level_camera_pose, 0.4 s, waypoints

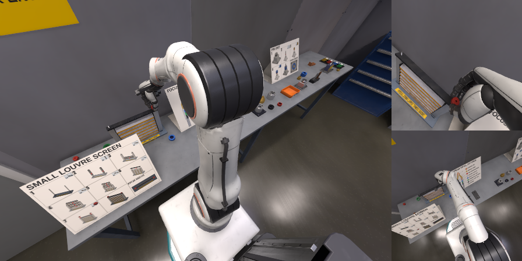R -240 544 599, 0 100 -1, -69 0 73, 17, tips 22 49 176, 34 85 178, 8 90 177, -15 61 79, -31 59 72. Base. Head -34 52. Camera 778, 0 79 62, 100 0 0
R440636400500600499431500573017t500500500i500500500m500500500r500500500l500500500 B500500500 E500500

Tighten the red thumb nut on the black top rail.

R440636400501600500455500589003t499514496i498491497m500494498l501500500
